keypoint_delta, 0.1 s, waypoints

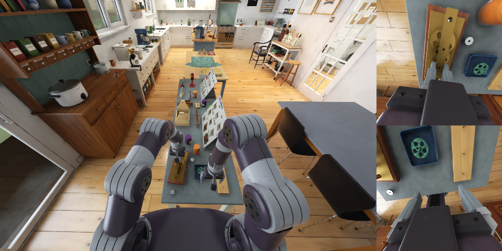R 131 734 298, 0 100 0, 100 0 0, 94. L -66 762 452, 0 100 -1, 99 0 -16, 18. Base. Camera 868, 0 70 72, 100 0 0

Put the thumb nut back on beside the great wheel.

R500500500502501500502500499 L500502500490500501511500498 B500500500
